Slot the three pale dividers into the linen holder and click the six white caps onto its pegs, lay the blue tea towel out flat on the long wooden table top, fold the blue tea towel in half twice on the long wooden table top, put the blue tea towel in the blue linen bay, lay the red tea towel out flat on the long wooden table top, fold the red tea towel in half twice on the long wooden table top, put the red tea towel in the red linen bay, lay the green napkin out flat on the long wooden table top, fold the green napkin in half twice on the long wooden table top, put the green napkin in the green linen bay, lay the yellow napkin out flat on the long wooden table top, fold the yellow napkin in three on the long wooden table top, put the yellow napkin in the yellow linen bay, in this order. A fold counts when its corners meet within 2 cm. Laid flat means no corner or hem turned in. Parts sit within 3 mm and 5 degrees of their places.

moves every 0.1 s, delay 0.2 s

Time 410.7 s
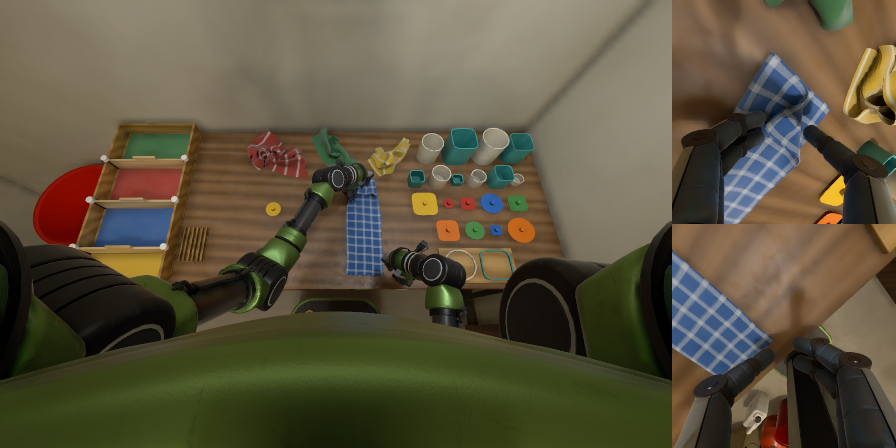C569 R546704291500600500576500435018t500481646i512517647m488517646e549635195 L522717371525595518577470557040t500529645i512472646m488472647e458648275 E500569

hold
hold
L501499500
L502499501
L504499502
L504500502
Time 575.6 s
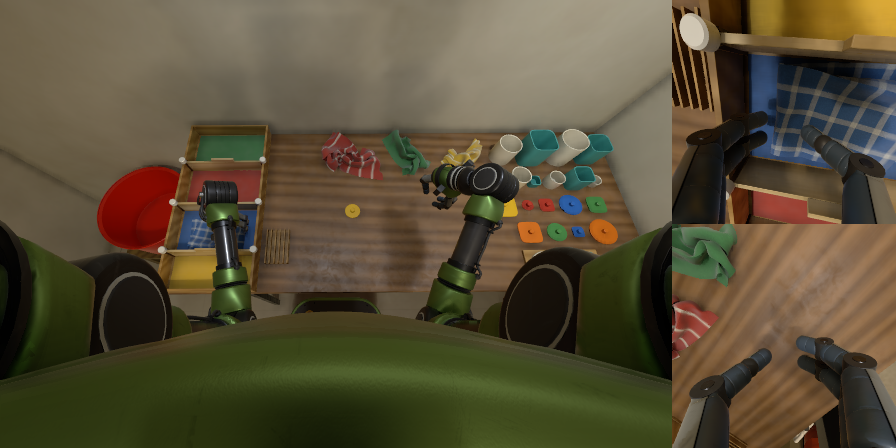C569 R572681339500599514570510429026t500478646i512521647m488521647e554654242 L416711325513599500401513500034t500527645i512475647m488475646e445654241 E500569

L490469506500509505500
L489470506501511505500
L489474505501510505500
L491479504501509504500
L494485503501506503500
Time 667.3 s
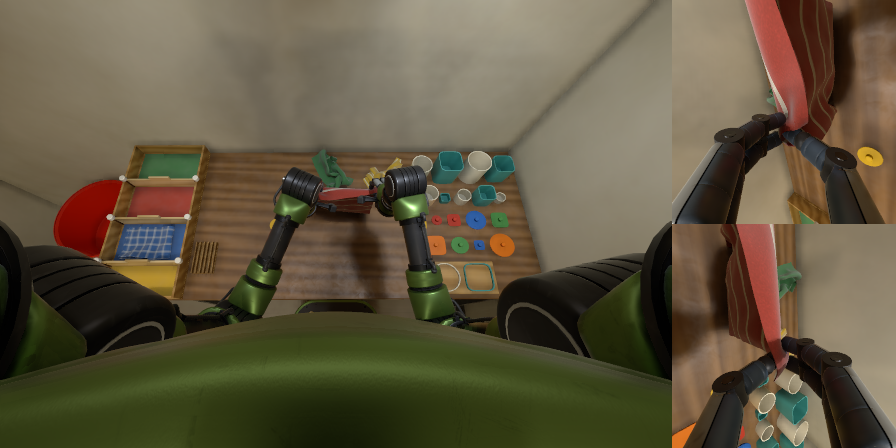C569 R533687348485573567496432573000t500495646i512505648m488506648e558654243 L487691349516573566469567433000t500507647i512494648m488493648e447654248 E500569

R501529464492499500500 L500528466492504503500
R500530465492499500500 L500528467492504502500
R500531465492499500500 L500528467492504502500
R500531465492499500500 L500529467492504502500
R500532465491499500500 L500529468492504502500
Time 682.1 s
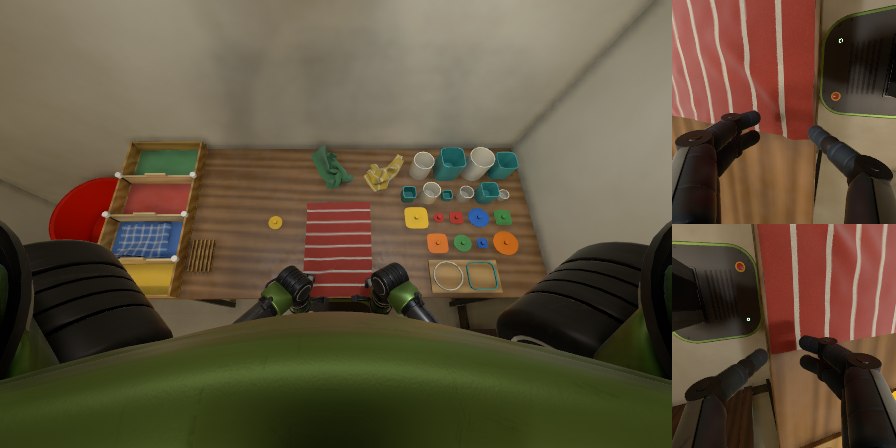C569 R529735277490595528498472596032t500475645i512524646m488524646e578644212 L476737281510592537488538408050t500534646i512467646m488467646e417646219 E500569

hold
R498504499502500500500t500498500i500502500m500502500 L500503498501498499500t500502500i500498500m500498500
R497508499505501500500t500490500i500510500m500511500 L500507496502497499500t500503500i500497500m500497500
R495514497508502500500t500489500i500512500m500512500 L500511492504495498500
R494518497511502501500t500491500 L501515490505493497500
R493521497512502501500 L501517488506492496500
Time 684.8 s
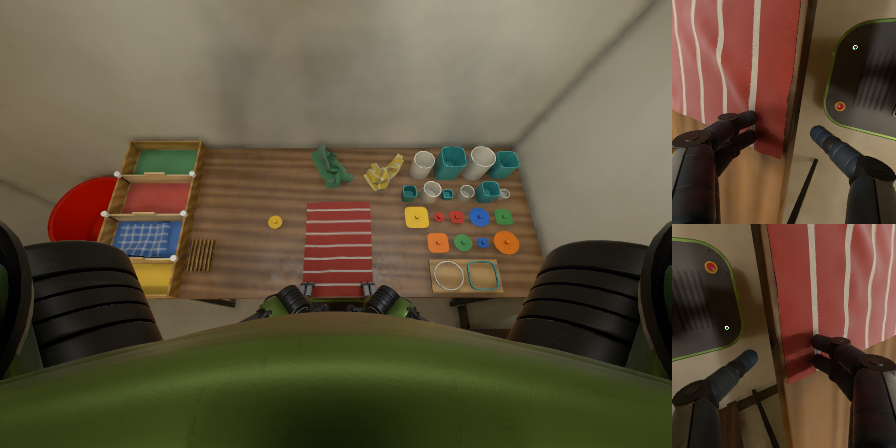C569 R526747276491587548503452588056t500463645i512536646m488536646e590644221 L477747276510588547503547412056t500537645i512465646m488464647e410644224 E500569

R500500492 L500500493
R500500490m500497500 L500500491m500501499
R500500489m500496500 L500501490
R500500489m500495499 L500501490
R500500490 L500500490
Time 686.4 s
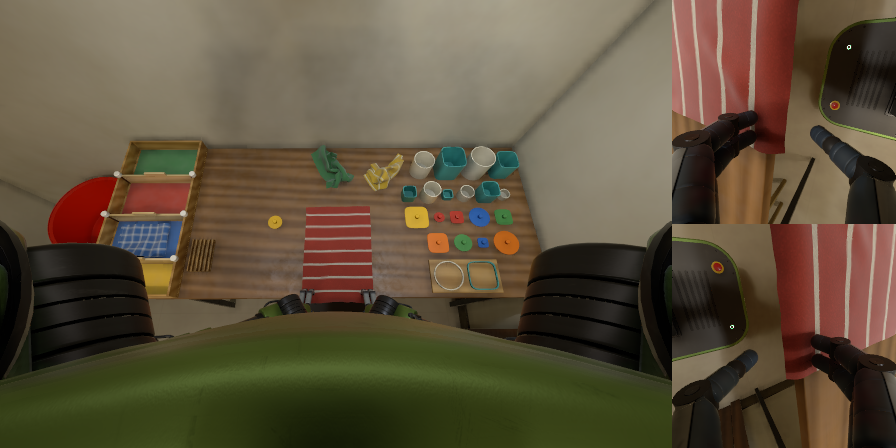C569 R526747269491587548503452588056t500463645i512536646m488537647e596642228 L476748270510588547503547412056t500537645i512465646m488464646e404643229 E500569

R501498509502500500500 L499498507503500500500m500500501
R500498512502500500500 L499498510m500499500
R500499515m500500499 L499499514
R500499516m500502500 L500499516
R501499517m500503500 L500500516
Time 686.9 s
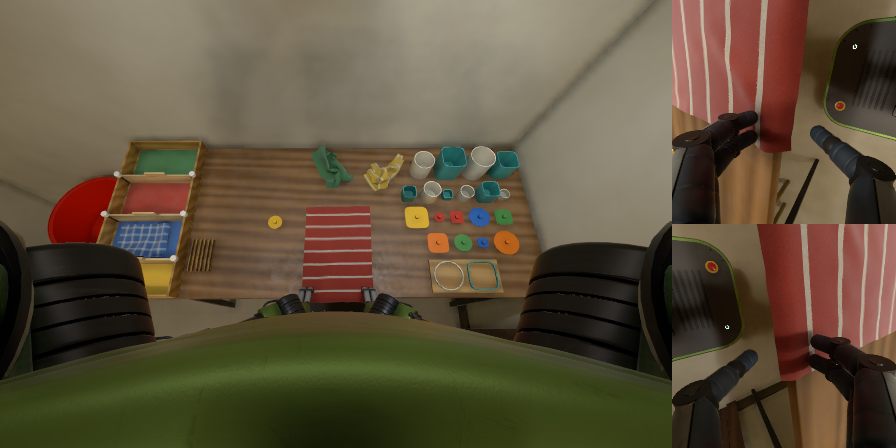C569 R526746272491586550503450587054t500463645i512536646m488533647e595642226 L476747272510586549503549413055t500537645i512465646m488464647e404643229 E500569

R501498515 L501498515
R501497514499500500500 L501496514
R500494510m500501500 L501492510499500500500
R500490506498500500500 L500489506498500500500
R500487503497500500500 L500487504497500500500
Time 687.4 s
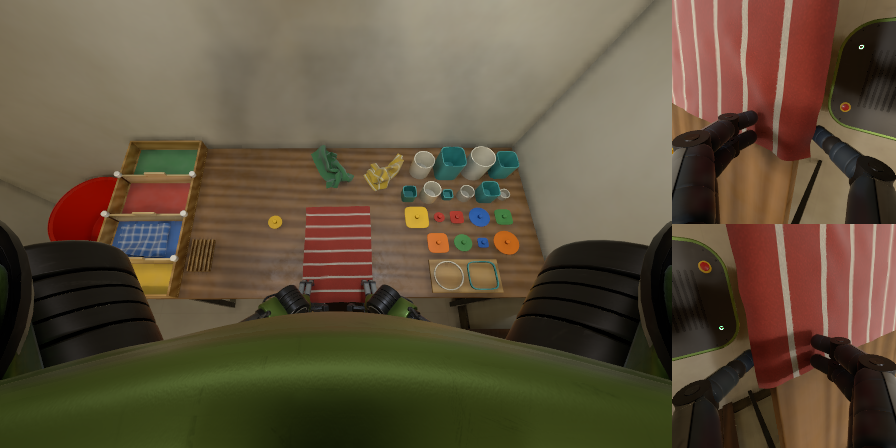C569 R526746278490586550503450587055t500463645i512536646m488535646e589643220 L476746278510586550503550413056t500537645i512465646m488464646e410644223 E500569

R500486502496500500500 L500486503496500500500
R500487503494500500500 L500487504494500501500
R500489505492500500500 L500489505492500501500
R499491508490499500500 L500491508490501500500
R499493510488499500500 L500493509488501500500
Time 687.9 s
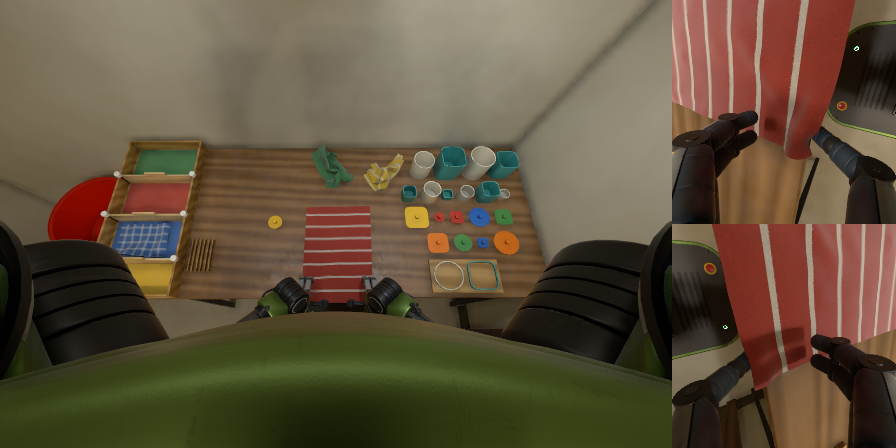C569 R526741279490589545503455589055t500463645i512536646m488536646e586643217 L476741279510589545503545411056t500537645i512465646m488464646e412644220 E500569

R499495511488499500500 L500496510488501500500
R500497510489500500500 L500498510489500500500
hold
L500500504496500500500
hold
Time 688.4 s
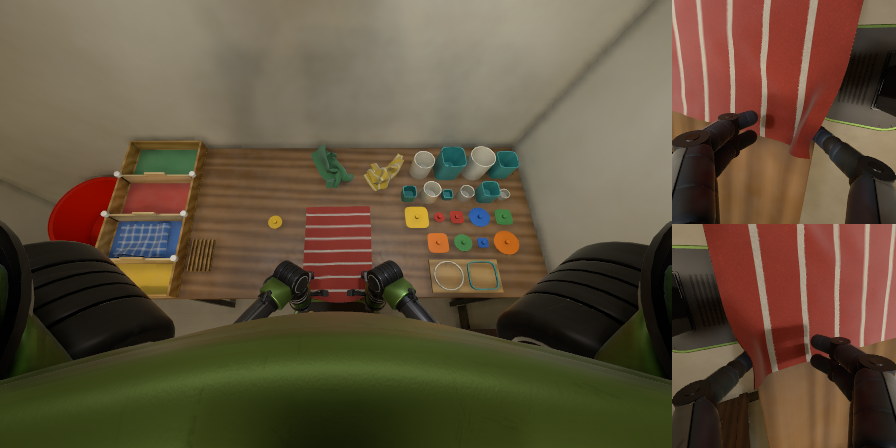C569 R526739283490594532502468595055t500463645i512536646m488536646e576646216 L476739282511594531502531405056t500537645i512465646m488464646e422647218 E500569

R500500500
hold
hold
R500500499t500505500i500495500m500495500 L500500499t500495500i500505500m500505500
R500501498 L500500498
R500501497t500505500i500495500m500495500 L500501497t500495500
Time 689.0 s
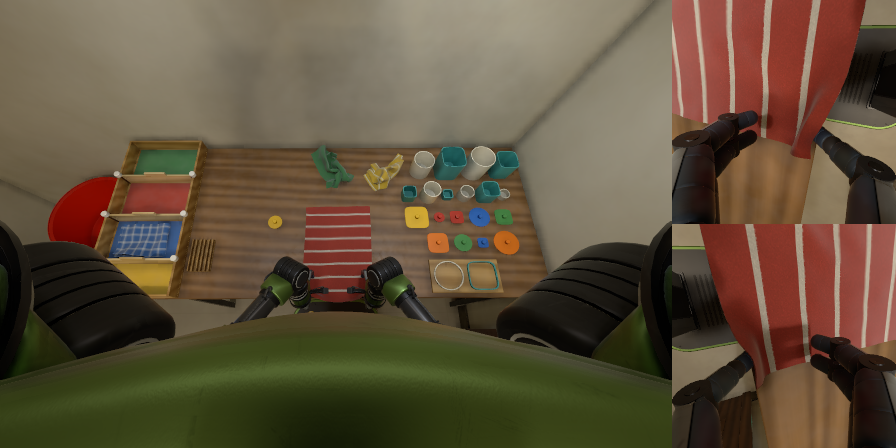C569 R526739283490595530502470595055t500463645i512536646m488536646e574647217 L476740283510595529502529404056t500537645i512465646m488464646e424647219 E500569

R500501496t500505500i500495500m500495500 L500501496t500495500i500505500m500505500
R500501495t500505500i500495500m500495500 L501501496t500495500i500505500m500505500
R500501495t500505500i500495500m500495500 L501501496t500495500i500505500m500505500
R500501496t500505500i500495500m500495500 L500501496t500495500i500505500m500505500
R500501497t500505500i500495500m500495500 L500502496t500495500i500505500m500505500
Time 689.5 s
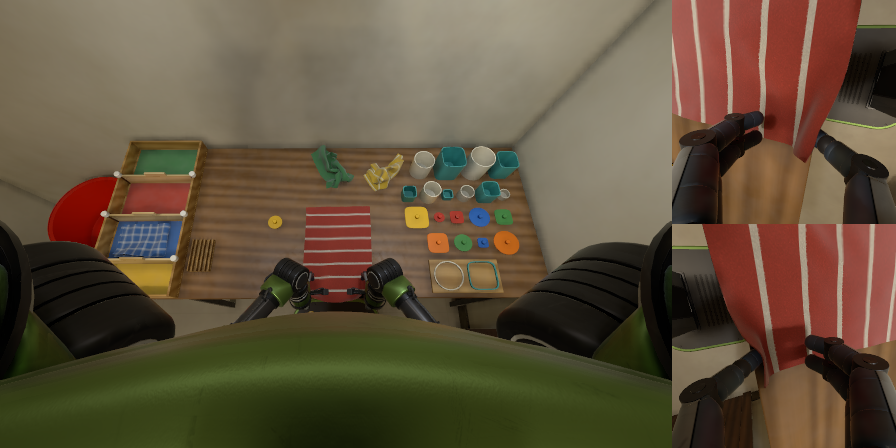C569 R526739282490595530502470595041t500470645i512529647m488529647e575647216 L476740282510595529502529404042t500530646i512471646m488471646e423647219 E500569

R500501497t500505500i500495500m500495500 Lt500495500i500505500m500505500
R500502497t500505500i500495500m500495500 L500501497t500495500i500505500m500505500
R500502496t500505500i500495500m500495500 L500501496t500495500i500505500m500505500
R500502496t500505500i500495500m500495500 L500501495t500495500i500505500m500505500
R500501496t500505500i500495500m500495500 Lt500495500i500505500m500505500
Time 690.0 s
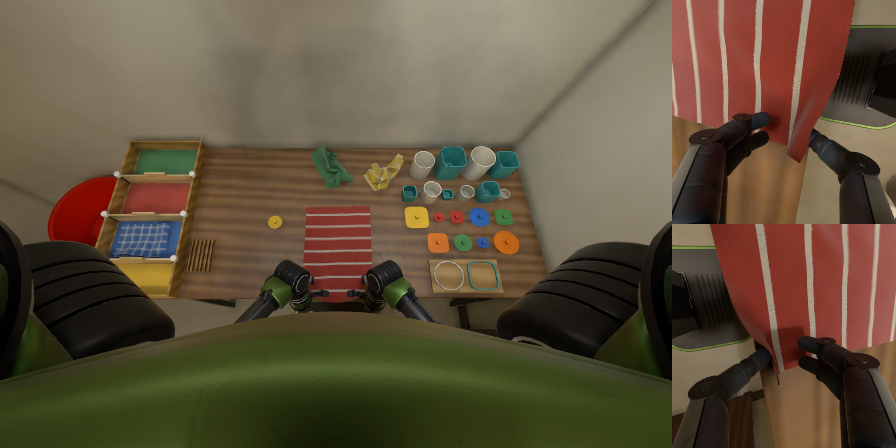C569 R526740281490595530502470595027t500478645i512522646m488522647e576646216 L476740281510595529502529404027t500522646i512478646m488478646e423647219 E500569

R500501496t500505500i500495500m500495500 L500501496t500495500i500505500m500505500
R499501496t500505500i500495500m500495500 L500500496t500495500i500505500m500505500
R499501496t500505500i500495500m500495500 L500500495t500495500i500505500m500505500
R499501496t500505500i500495500m500495500 L500500495t500495500i500505500m500505500
R500501496t500505500i500495500m500495500 L500501496t500495500i500505500m500505500
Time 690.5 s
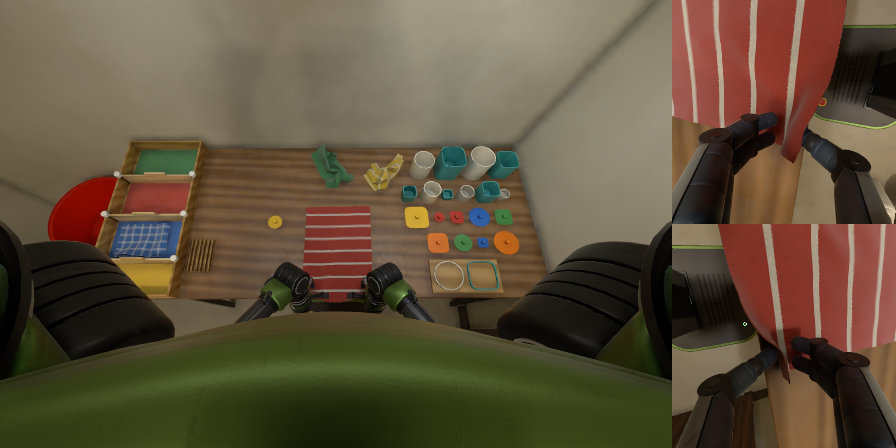C569 R526741279490595530502470595012t500485645i512515647m488514647e577646216 L476741279510595529502529404013t500515646i512485646m488485646e421647218 E500569

R500501496t500505500i500495500m500495500 L500501496t500495500i500505500m500505500
R500501496t500505500i500495500m500495500 L500501497t500495500i500505500m500505500
R500501496t500505500i500495500m500495500 L500501497t500495500i500505500m500505500
R500501496t500506500i500494500m500494500 L500501497t500495500i500505500m500505500
R500501496t500502499i500493499m500493499 L500502496t500494500i500506500m500506500
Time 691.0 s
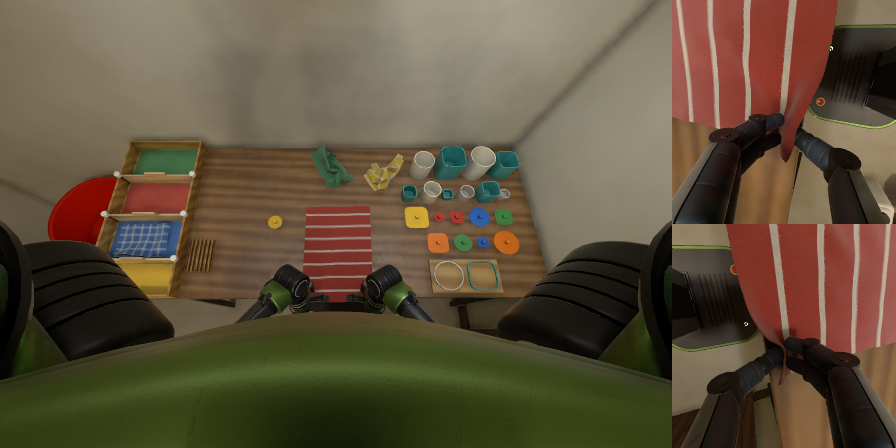C569 R526741278490595530502470595000t500492646i512509647m488508647e578646216 L476741277510595529502529404000t500508646i512492647m488492647e420646218 E500569

Ri500491499m500492499 Lt500498499i500507499m500507499
Rt500508497i500493497m500494497 Lt500494497i500505497m500504498
R500500499t500512495i500493496m500493496 Lt500489495i500509496m500507496
R500500499i500493496 L500500499
Lm500507497
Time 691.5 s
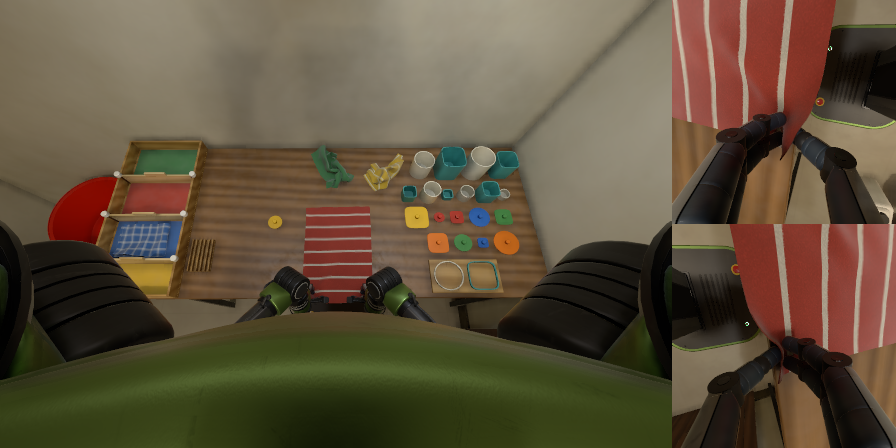C569 R526741277490595530502470595000t500490647i512506649m488505648e579645216 L476742276510595529502529404000t500508647i512494648m488495648e419646218 E500569

Rt500511496
hold
R500499500 L500499500
R500496503501500500500 L500496503501500500500
R500490507502500500500 L500490507503500500500
R500482514504500500500 L500482514505500500500
R499474521506500500500 L500475521507500500500
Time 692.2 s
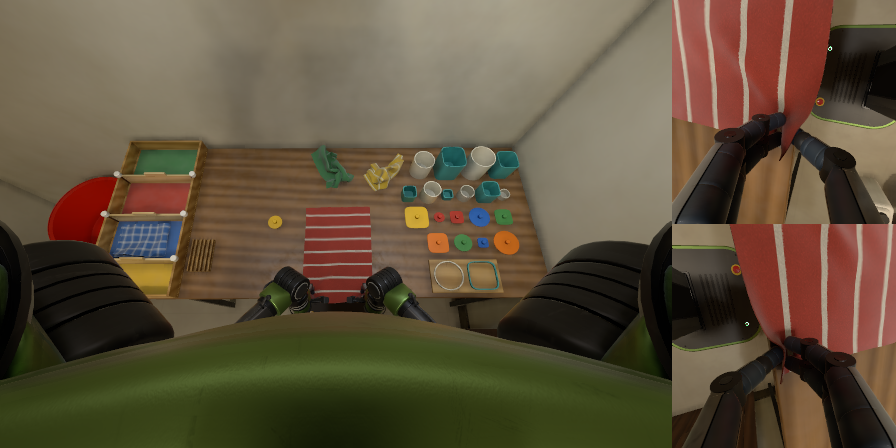C569 R526741277490595530502470595000t500492647i512509648m488506648e579645216 L476741277510595530502530404000t500506647i512494648m488494647e419646218 E500569

R500470528508500500500 L500471527508499500500
R500468533509500500500 L500470533508499500500
R501470537509501500500 L500470536508499500500
R501472540508501499500 L500471539508499500500
R501475542507501499500 L501473540507500500500
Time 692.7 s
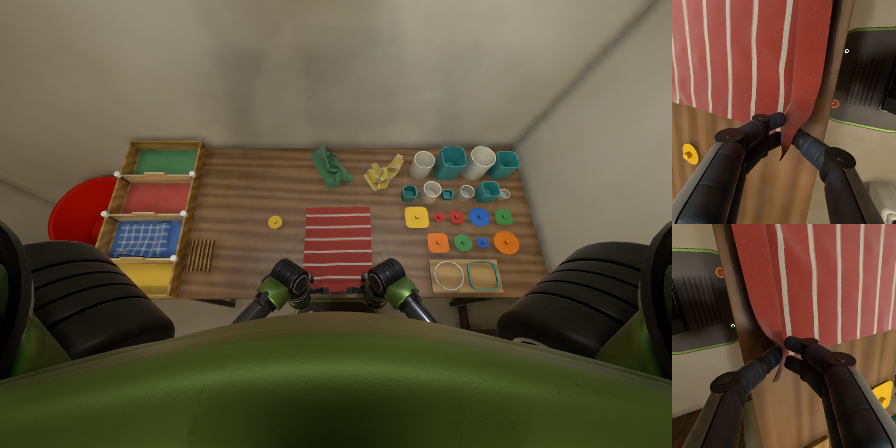C569 R526731286489592538502462592000t500492647i512509649m488506648e578645214 L476731286511592538502538408000t500506647i512494648m488494647e420646216 E500569

R500477543507500499500 L501475541507500501500
R500481545 L500479542
R500484546504500500500 L499484544504499501500
R501488548 L499488545
R501493549 L499493546501500500500
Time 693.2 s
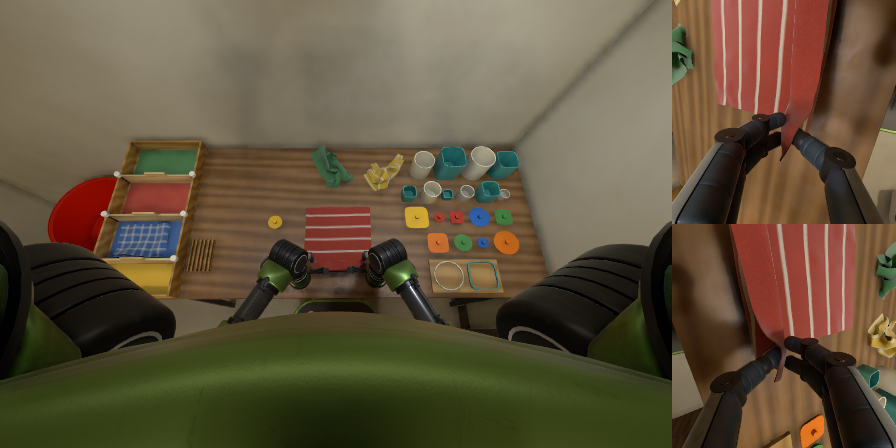C569 R526722302490588546502454589000t500492647i512509649m488506648e571648216 L477722302510588546502546411000t500506647i512494648m488494647e427648218 E500569

R502498550500500500500 L500497546499500500500
R502502550498500499500 L499502547498500500500
R501506550496500499500 L500507547496500500500
R500510550495500499500 L500511547495500500500
R500513549493500500500 L500514546494500501500
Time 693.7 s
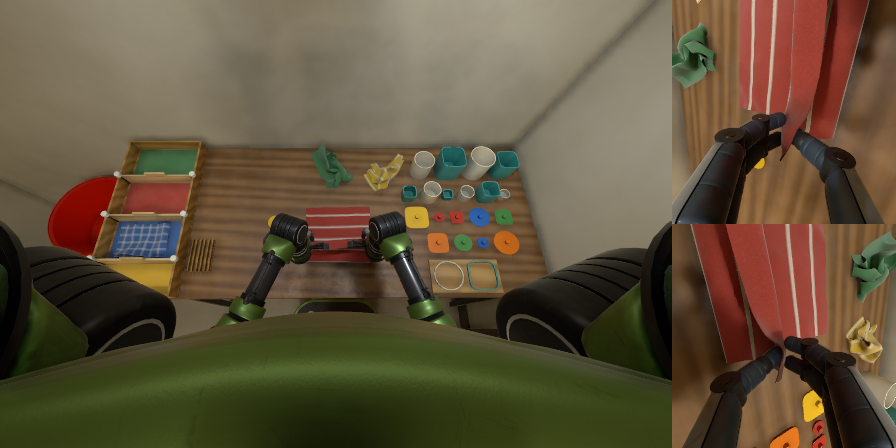C569 R526720321490588546502454589000t500492647i512509649m488506648e561652229 L476720319510588546503546411000t500506647i512494648m488494647e437652229 E500569

R500516548492500500500 L500516545493500501500
R500520545491500500500 L500519543491501500500
R500523542490500500500 L499523541490501500500
R500525538489500500500 L500526537489501500500
R500526535489499500500 L500527533488500500500
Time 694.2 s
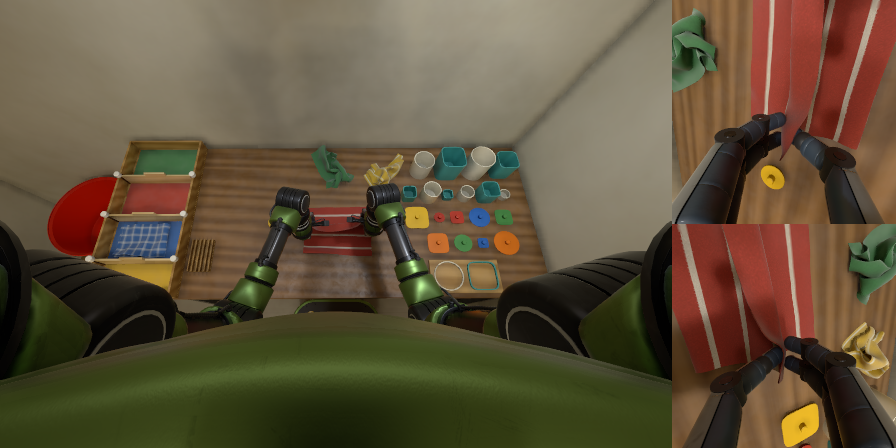C569 R529727339491592538503463593000t500492647i512509649m488506648e555654250 L479727337511592537500537407000t500506647i512494648m488494647e446654249 E500569

R500524529489499500500 L500524527489500500500
R500522523491499500500 L500521523490500500500
R500518516492500500500 L500518517492500500500
R500514511494500500500 L500515513494500500500
R501510508495500500500 L500511508496500500500
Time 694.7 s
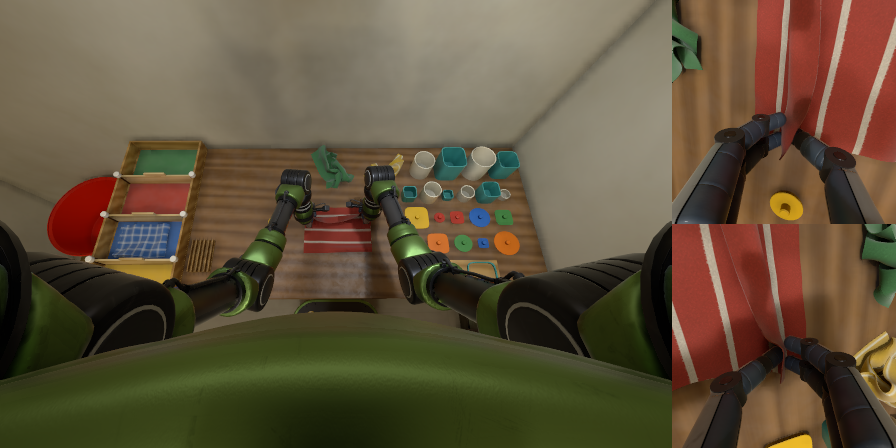C569 R529737351490597524503476597000t500492647i512509649m488506648e551650273 L479737348511597523500523403000t500506647i512494648m488494647e452651271 E500569

R501507505 L500507505497500500500
hold
L500501501
hold
hold
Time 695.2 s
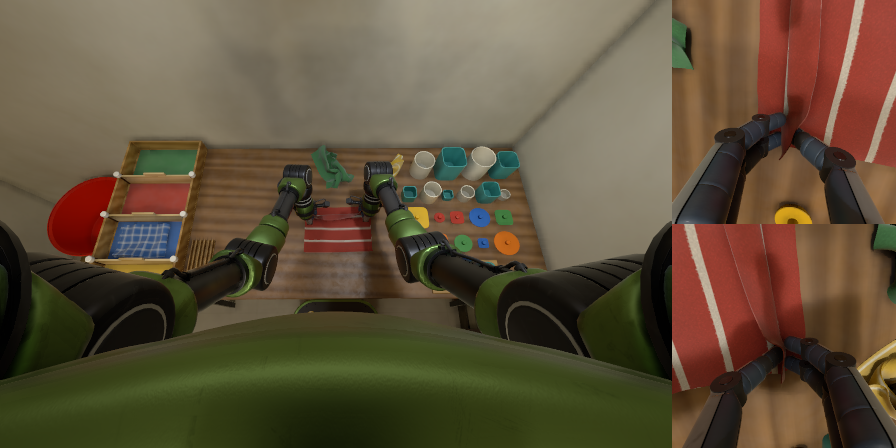C569 R530741354490598519503482598000t500492647i512509649m488506648e549646284 L480741351511598518500518402000t500506647i512494648m488494647e454647282 E500569

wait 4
R500498499
hold
L500499498
hold
hold
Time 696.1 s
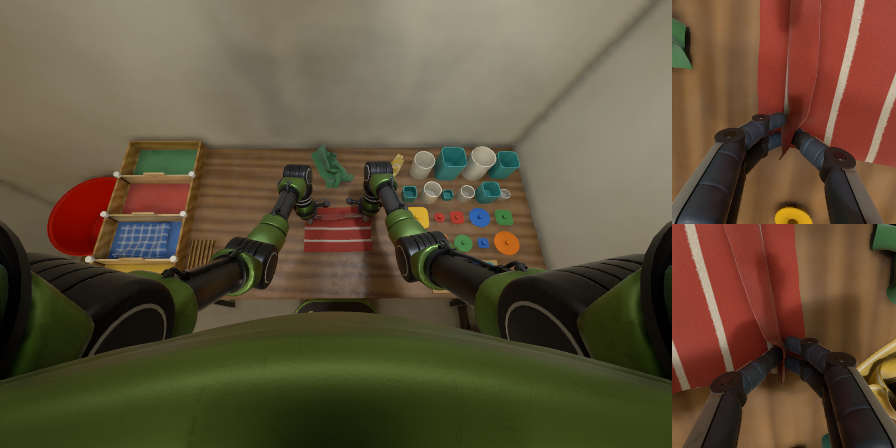C569 R530740354490598519503482598000t500492647i512509649m488506648e549646284 L480741351511598517500517402000t500506647i512494648m488494647e455647282 E500569

hold
R500499501i500491496m500493497 L500499501
R500499503t500504497i500497497m500499498 L500498503t500497498i500502498m500501499
R501498506t500491498i500508498m500510499 L500497506t500510499i500490499m500489500
R501497509t500483499i500515499m500517499 L500497509t500519498i500483498m500482499
R501497512t500482500i500516500m500518500 L500497513t500520499i500482499m500482499
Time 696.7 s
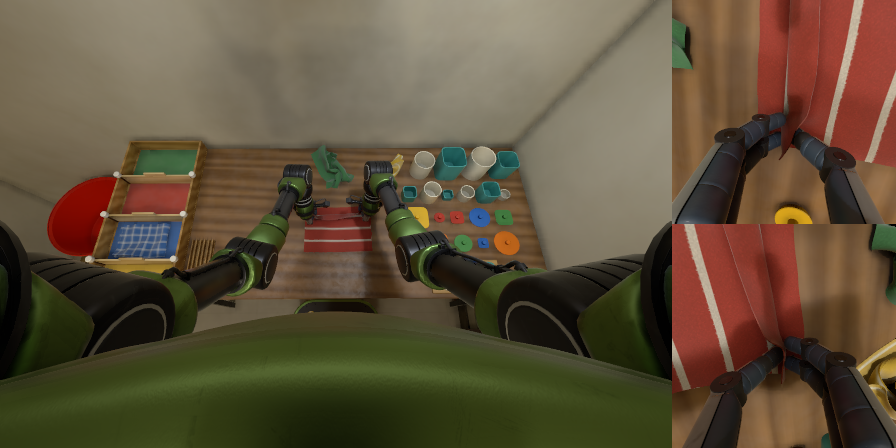C569 R529740354490598519503481598000t500492647i512509648m488507648e549645284 L480741352511598517500517402000t500506647i512493648m488494647e455647283 E500569

R500496514i500511500m500512500 L500497515t500512500i500488500
R500496515t500495500 L500497515t500505500m500495500
R500495515 L501496515501501500500
R500490512502500500500 L501491511503500500500
R499485506505500500500 L501485506505500500500
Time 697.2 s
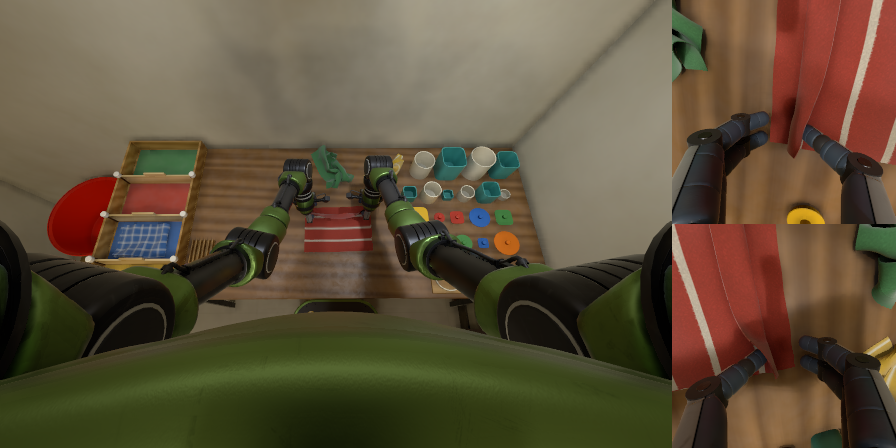C569 R530740359490598519503482598033t500474646i512524647m488525647e549643290 L480740357511598517500517402033t500526646i512476647m488475646e456644288 E500569

R499481498507500500500 L501480498507500500500
R498479491509500501500 L500478491509500500500
R497482480508500504500 L500481482509500500500
R496486471507500508500 L500485475508499499500
R495490464505499510500 L501490468507499499500
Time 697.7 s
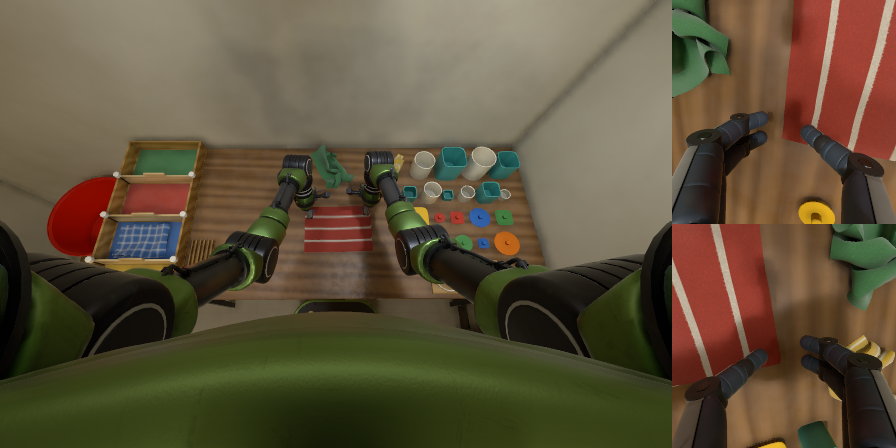C569 R530734361490597524503476597034t500474646i512525647m488525647e549645285 L480735358511597523500524403034t500526645i512475647m488475647e455646283 E500569

R495492460504499512500 L503492463506500499500
R495493458503498513500 L504493461506500499500
R495494456503498513500 L504494461506500498500
R494494457503498513500 L503494461506500498500
R493495458503498513500 L503495462506500498500
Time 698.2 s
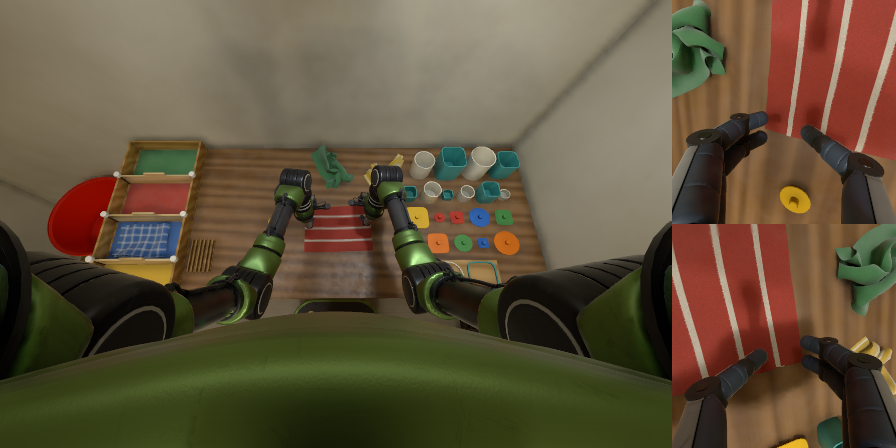C569 R527730349478592531505469595034t500474646i512525647m488525647e553652266 L481730348512594533500533406034t500526645i512475647m488475647e451652265 E500569

R494496464503499511500 L502495467505500499500
R496498471502499509500 L502496474504500499500
R498499482 L501497484
hold
hold
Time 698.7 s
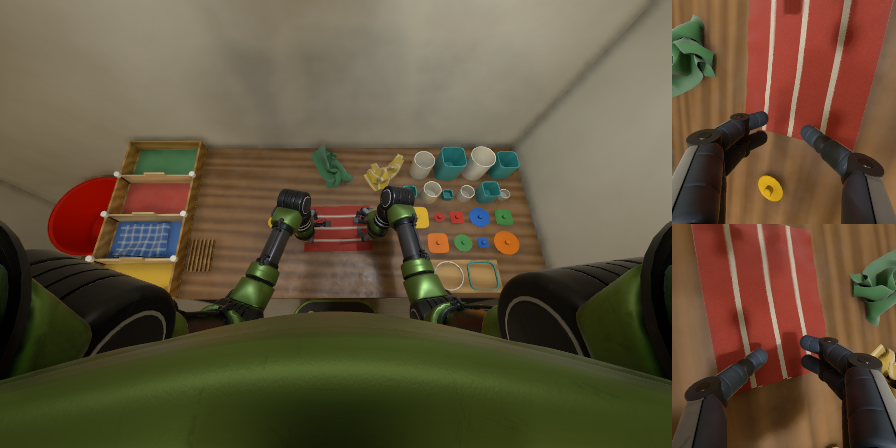C569 R522728336463587534507467594034t500474646i512525647m488525647e554654250 L479728335513591539503539408034t500526645i512475647m488475647e445654248 E500569

hold
hold
R500499498 L500499498
hold
hold
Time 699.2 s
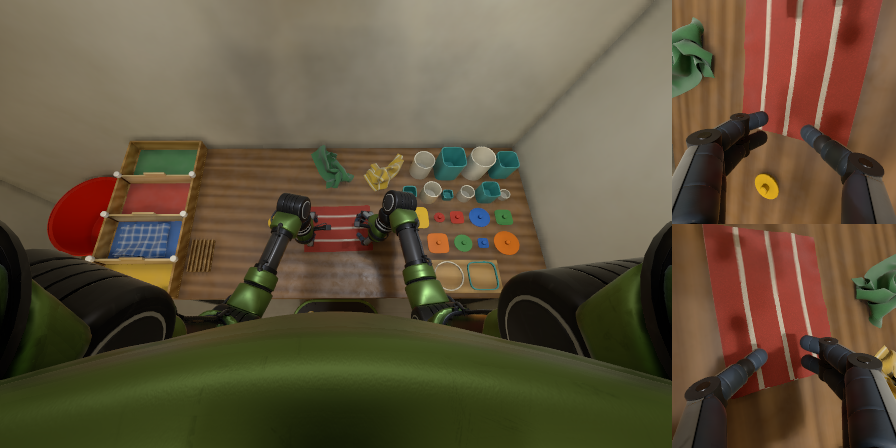C569 R524728333461586534509466594034t500474646i512525647m488525647e556654247 L482728333514591540501540408034t500526645i512475647m488475647e445654247 E500569

hold
hold
hold
R500503497501500500500 L500503497
R500507494 L500507494
R500514489503500500500 L499514489
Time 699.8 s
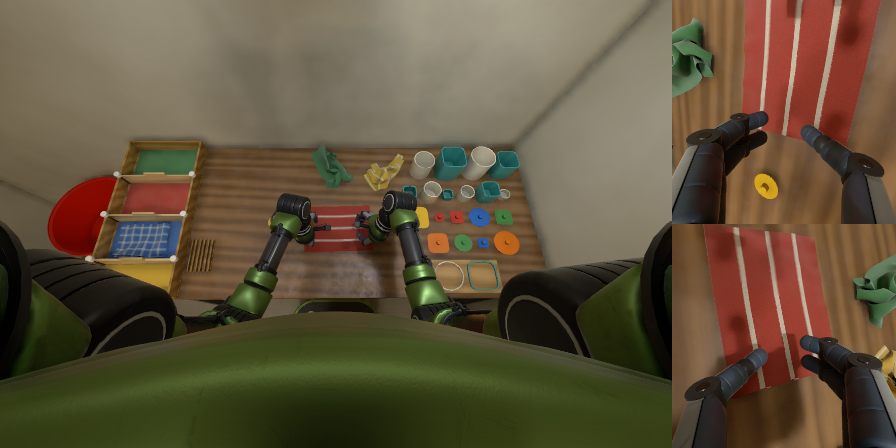C569 R524728333461586534509466594034t500474646i512525647m488525647e556654247 L482728333514591540501540408034t500526645i512475647m488475647e445654247 E500569

R499519486503501500500 L499520486
R499523485504501500500 L500524484
R500523486504501500500 L500524484
R500520489 L500520488
R501516493 L500516492
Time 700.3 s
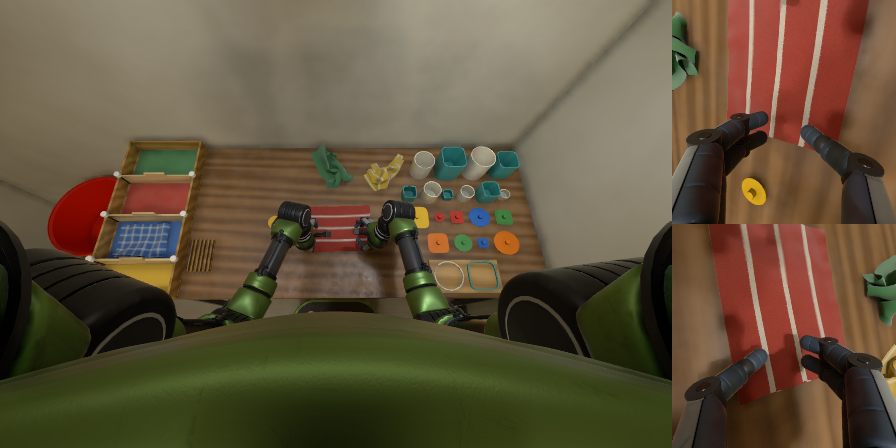C569 R524735329461584538509463592034t500474646i512525647m488525647e556654244 L481734329514591540502540409034t500526645i512475647m488475647e445654245 E500569

R500511497 L500512496
R500507498 L501508498
hold
L500502499
R500501499
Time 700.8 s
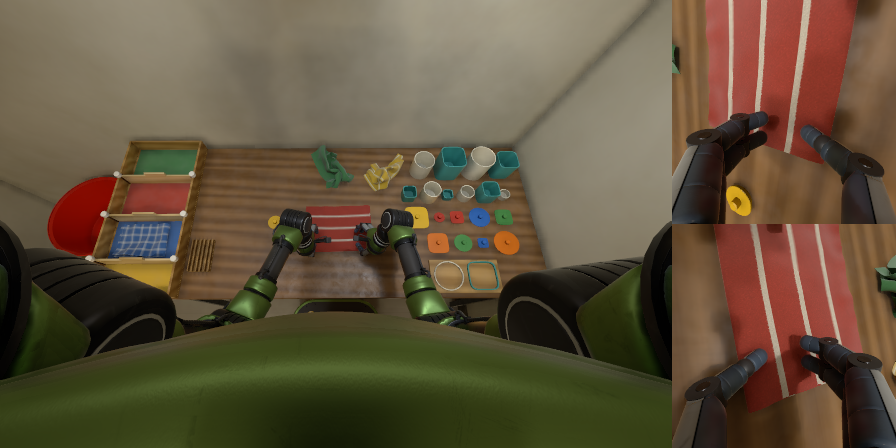C569 R524740327461584539510462592034t500474646i512525647m488525647e556654242 L482740327514591540501540408034t500526645i512475647m488475647e444654244 E500569

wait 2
Rt500499500
L500500499
L500500497
L500500494
R500500499 L501500489501500499500
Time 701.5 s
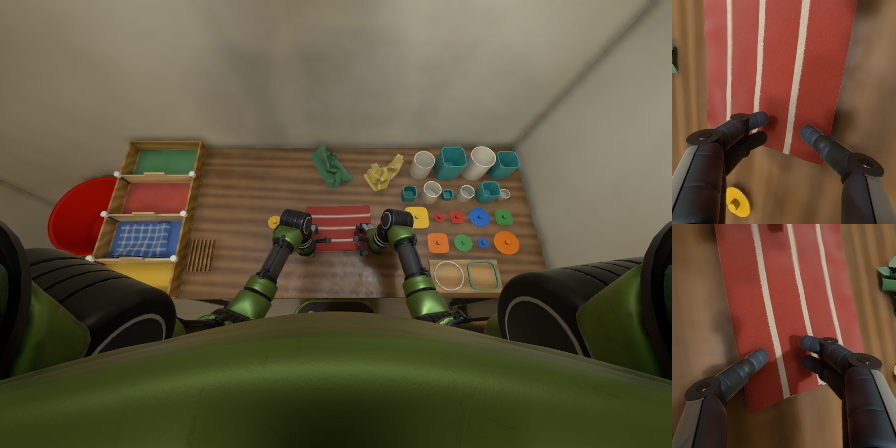C569 R522740328461584538508462592033t500475645i512525647m488525647e555654244 L479741327513591540503540409034t500526645i512475647m488475647e443654244 E500569

L501500484
R500500498501500501500t500498500 L502500479t500501501
L502500477501500499500
L503499476
R500500498500500501500 L504500475
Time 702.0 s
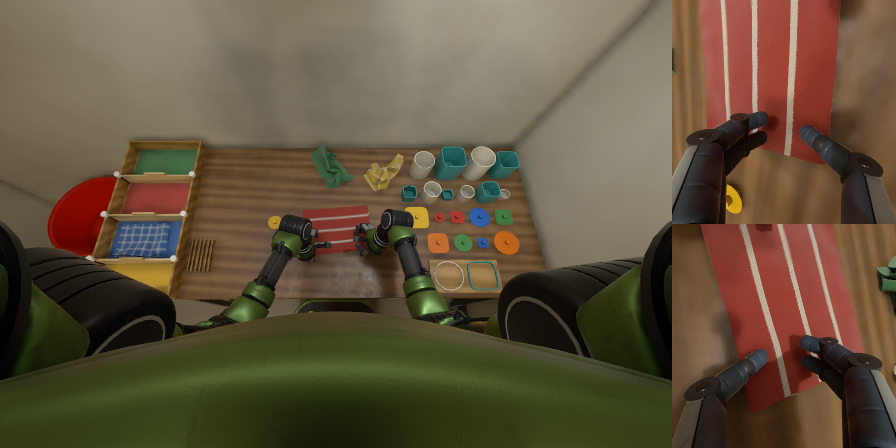C569 R524740327461583539510461592033t500474645i512525647m488525647e557654242 L482741322515590541502541409033t500525645i512475647m488475647e443654241 E500569

Rt500498501 L505499476501500499500t500503500
R500500497 L506499477t500502500
L507499478501501498500
R500500497 L508499479
R500500497500499501500t500497501 L509499478
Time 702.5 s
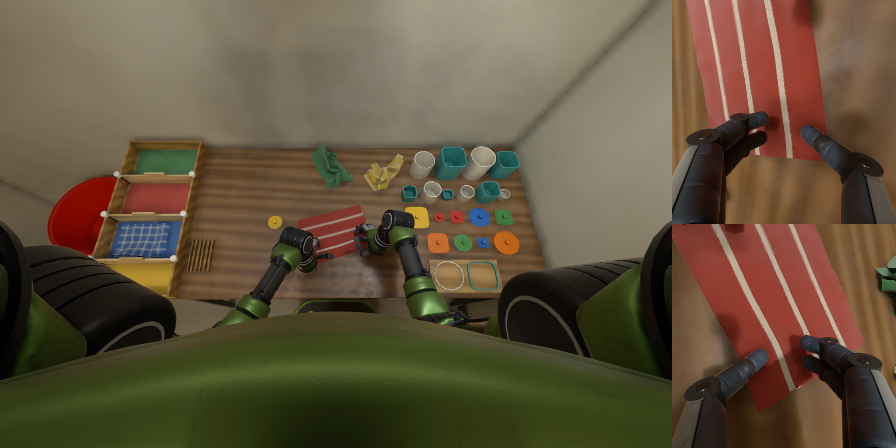C569 R522740327460583539509462592033t500474645i512525647m488525647e555654243 L481740313515590542504542409034t500527646i512475647m488475647e438653233 E500569

L509499478501500499500
L510500479t500500499
L510500481501500499500t500499500
L509500485
L507500488
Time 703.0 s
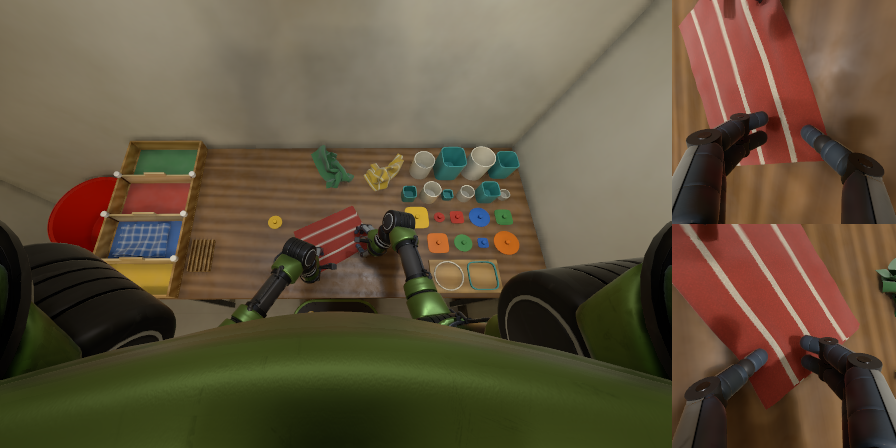C569 R522740326459583538509462592034t500474646i512525647m488525647e555654243 L485740305516589543504543410034t500527645i512475647m488475647e433652229 E500569

R501501499 L504500492500500499500
hold
Lt500501500
L500500499
hold
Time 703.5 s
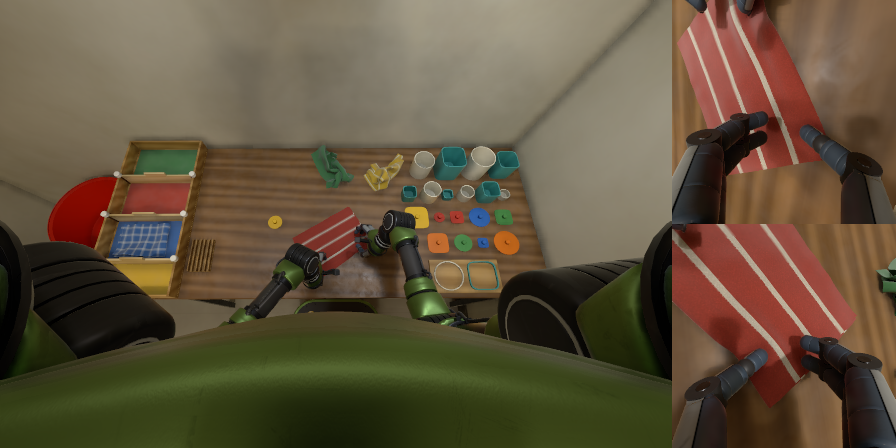C569 R522740326458583538509462592034t500474646i512525647m488525647e555654243 L487740302517589543504543410033t500525646i512475647m488475647e431651227 E500569

hold
R500500499501500500500 L501500498
R499500499501499499500 L503499495t500501500
R499500499502497498500t500497500 L507499491
R499500498502496497500 L510500488501500499500
R499500498503495497500 L513500485t500501500
R499499498503494497500 L515501484
R499499498504494497500 L516501483500501499500
